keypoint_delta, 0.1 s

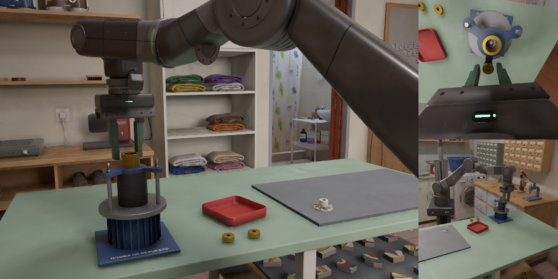R -172 138 719, 0 100 0, -84 -1 -54, 38. Camera 318, 0 16 99, 100 1 0

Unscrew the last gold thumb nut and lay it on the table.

R500500500506500488494500512
